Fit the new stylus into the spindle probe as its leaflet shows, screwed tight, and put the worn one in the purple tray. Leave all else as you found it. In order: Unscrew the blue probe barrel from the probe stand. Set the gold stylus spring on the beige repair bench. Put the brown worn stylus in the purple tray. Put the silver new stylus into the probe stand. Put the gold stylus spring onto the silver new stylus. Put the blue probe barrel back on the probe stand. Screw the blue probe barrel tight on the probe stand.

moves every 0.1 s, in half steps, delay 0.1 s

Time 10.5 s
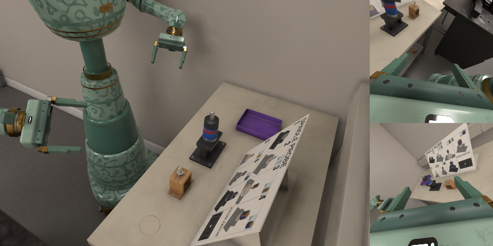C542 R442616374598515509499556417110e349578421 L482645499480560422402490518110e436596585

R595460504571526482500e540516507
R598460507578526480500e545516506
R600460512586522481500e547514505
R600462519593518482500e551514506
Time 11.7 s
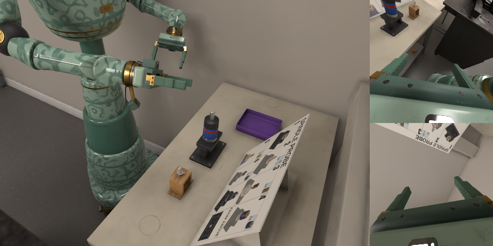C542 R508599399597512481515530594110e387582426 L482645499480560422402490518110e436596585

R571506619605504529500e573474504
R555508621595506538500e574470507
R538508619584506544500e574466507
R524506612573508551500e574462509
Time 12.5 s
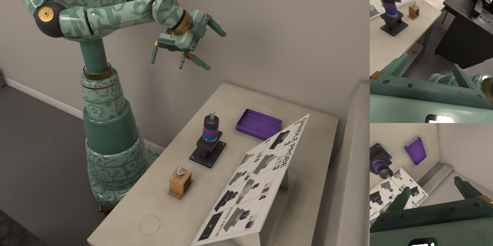C542 R525601445571569514546439565110e414570430 L482645499480560422402490518110e436595585

R467478571519508552500e553452518
R463472559511508549500e549452518
R463470548503508544500
R462468539498508540500
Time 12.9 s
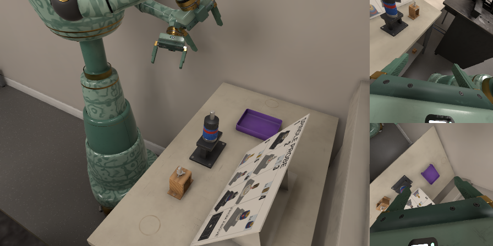C542 R518596462541588523572453552110e426560434 L482645499480560422402490518110e436596585

R465466532494506534500
R468468522491506531500
R470468517488506525500
R474468512488504521500e523468519
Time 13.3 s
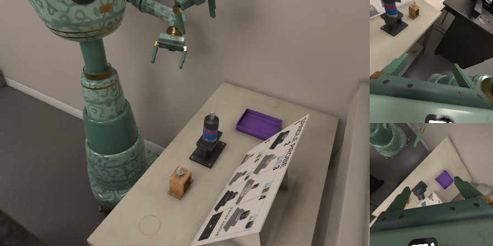C542 R511588470518597517584476549110e434550438 L482645499480560422402490518110e436596585

R480470507487504518500e519472522
R483474504486504514500e516476519
R487478501488502510500e512478513
R489480502491502507500e511482511
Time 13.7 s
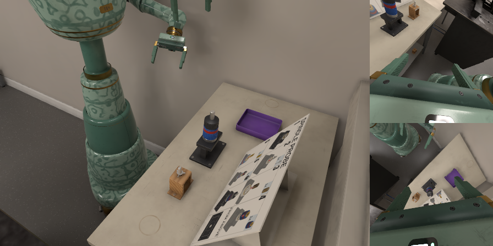C542 R506582472505600507588492547110e438544442 L482645500480560422402490518110e436596585

R493484502492502505500e507486509
R496490500494500504500e506490507
R497494501497500503500e503492503
Re501498503
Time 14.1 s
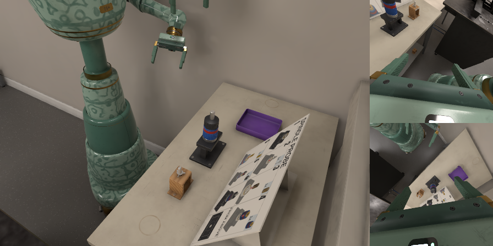C542 R504579472500600500588499547110e440541444 L482644499480560422402490518110e436596585

hold
R498500499
hold
hold
hold
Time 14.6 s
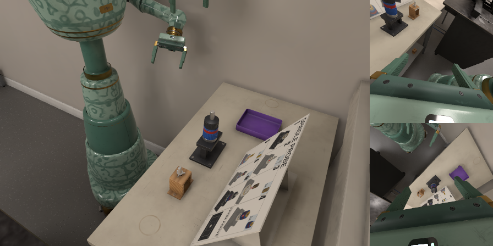C542 R504578472500600500588500547110e440541444 L482644499480560422402490518110e436596585

B501499501
B504495503
B507490505
B511485508
B515480512
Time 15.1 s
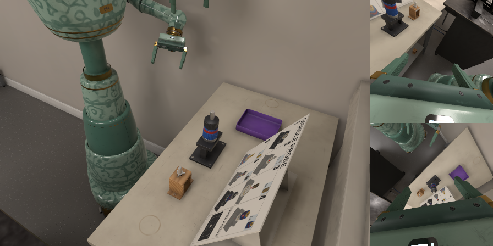C542 R505578470500600500588500548110e441541439 L482644497481559422402490517110e435596580

B519475515
B522471517
B525467518
B527464520
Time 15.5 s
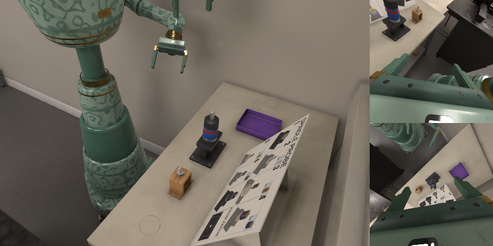C542 R507578462500600500586500551110e445541430 L484644488484559421401490513110e433596570

B529463522
B530461523
B531459523
B531460523
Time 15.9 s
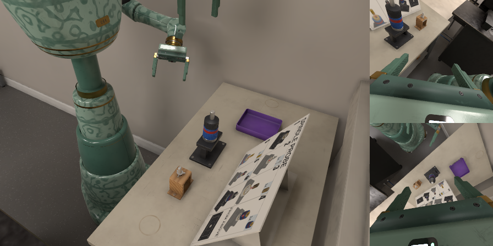C542 R511578448500600500582500557110e451540412 L486644472489560420401490506110e431596551

B530460523
B529461522
B529463521
B527466520
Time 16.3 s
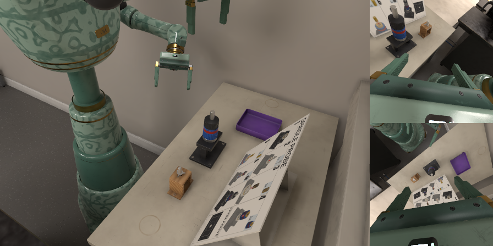C542 R518578431500600500577500563110e462541389 L491644454495560420400490499110e429596527

B524468518
B520472516
B518477514
B514482511
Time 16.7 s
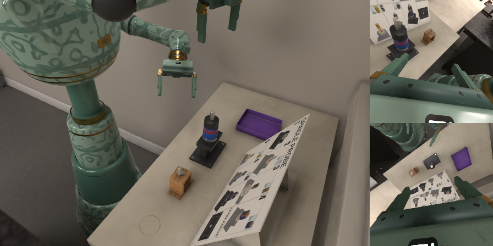C542 R523578422500600500574500567110e467541379 L495645443499560420401490494110e429596515

B510486508
B507491505
hold
hold
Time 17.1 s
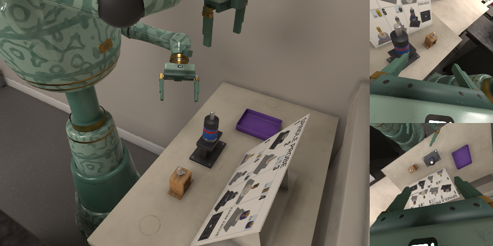C542 R525578417500600500572500569110e471541373 L497645438501560420401490491110e430596508

hold
hold
hold
hold
